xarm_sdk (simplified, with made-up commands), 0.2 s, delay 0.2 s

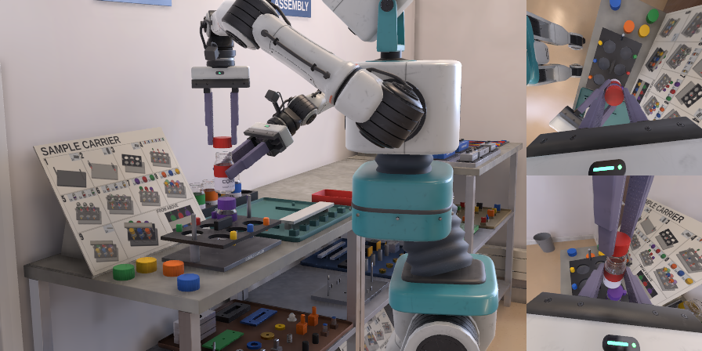R 455 -87 180, 57 66 -50, 76 -65 0, 46. L 456 -76 256, 0 1 -100, 97 24 0, 42. Base. Camera -61 1422 446, 27 -95 -17, -96 -27 -2
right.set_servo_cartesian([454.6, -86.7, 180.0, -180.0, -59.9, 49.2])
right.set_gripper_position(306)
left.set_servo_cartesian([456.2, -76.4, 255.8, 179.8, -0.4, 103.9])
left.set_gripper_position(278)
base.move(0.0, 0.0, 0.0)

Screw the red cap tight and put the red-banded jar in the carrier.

right.set_servo_cartesian([454.5, -86.4, 180.4, -180.0, -60.0, 49.2])
right.set_gripper_position(240)
left.set_servo_cartesian([456.0, -83.0, 247.6, 179.8, 0.0, 104.3])
left.set_gripper_position(213)
